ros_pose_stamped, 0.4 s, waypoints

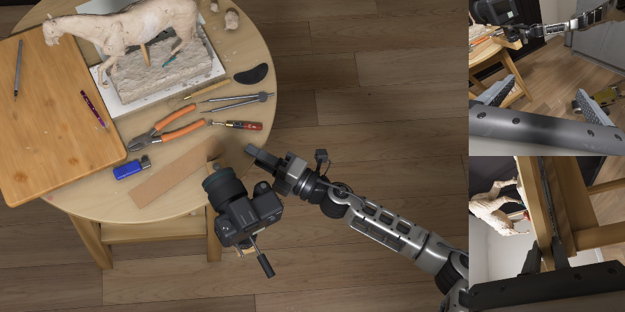R 627 -403 840, 99 17 0, 0 0 -100, 20. L 327 80 940, 10 -90 -43, -95 4 -32, 110. Camera 299 119 2293, 22 -31 -92, -76 -64 4
right_pose: {position: {x: 0.6270, y: -0.4026, z: 0.8400}, orientation: {x: -0.541, y: 0.457, z: -0.455, w: 0.540}}
right_gripper: {position: 0.0198}
left_pose: {position: {x: 0.3269, y: 0.0801, z: 0.9396}, orientation: {x: 0.520, y: -0.667, z: 0.456, w: 0.277}}
left_gripper: {position: 0.1100}

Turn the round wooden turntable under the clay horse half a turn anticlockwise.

right_pose: {position: {x: 0.6436, y: -0.4582, z: 0.8381}, orientation: {x: -0.549, y: 0.444, z: -0.445, w: 0.550}}
right_gripper: {position: 0.0004}
left_pose: {position: {x: 0.3276, y: 0.0799, z: 0.9393}, orientation: {x: 0.520, y: -0.667, z: 0.455, w: 0.278}}
